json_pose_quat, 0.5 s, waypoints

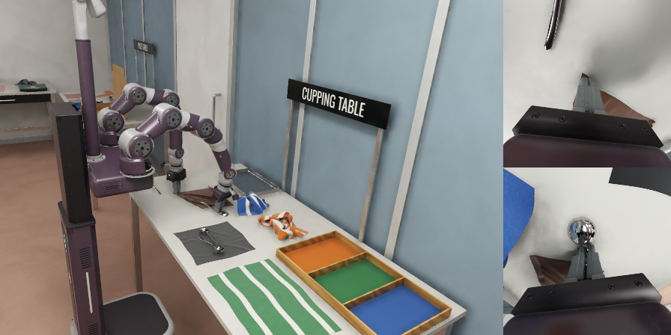R 470 -94 17, -9 22 -97, -93 -37 1, 8. L 370 190 13, 0 0 -100, 94 33 0, 2. Base. Camera -324 -1560 885, 52 78 -36, 84 -53 6
{"right": {"position": [0.470, -0.094, 0.017], "rotation": [0.066, -0.821, 0.557, 0.103], "gripper": 0.008}, "left": {"position": [0.370, 0.190, 0.013], "rotation": [0.001, 0.578, 0.816, 0.001], "gripper": 0.002}, "base": [0.000, 0.000, 0.000]}

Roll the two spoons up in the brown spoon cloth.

{"right": {"position": [0.470, -0.096, 0.017], "rotation": [0.069, -0.819, 0.561, 0.102], "gripper": 0.009}, "left": {"position": [0.368, 0.190, 0.012], "rotation": [-0.001, 0.577, 0.817, 0.002], "gripper": 0.000}}
